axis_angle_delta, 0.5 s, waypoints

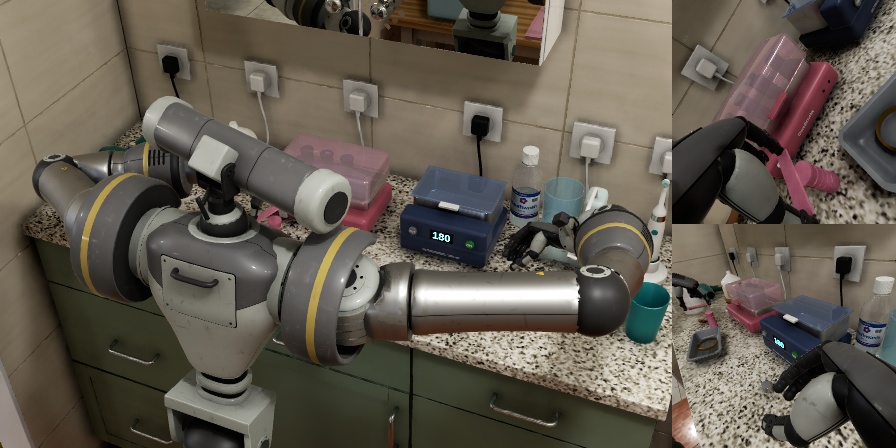R 521 -331 151, -43 56 -70, 84 54 -8, 22, tips 13 22 104, 17 56 105, 3 57 105, -10 57 102, -23 58 92. L 536 180 106, 6 14 -99, -95 31 -1, 45, tips 13 0 105, 13 -78 106, 6 -37 53, -8 -35 47, -18 -35 43. Camera -728 -602 1229, 70 35 -62, 41 -91 -4

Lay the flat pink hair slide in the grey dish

right position: 0.0 0.0 0.0; gripper: 2.2; thumb: 0.0 0.0 0.0; little: 0.0 -0.1 0.0
left position: -1.9 -5.7 -0.5; rotation: 0.00 0.00 -1.00 33.4; gripper: 3.0; thumb: 0.0 -1.1 0.1; index: 0.0 1.2 0.1; middle: 0.0 0.0 0.0; ring: 0.0 0.0 0.0; little: 0.1 0.1 0.1
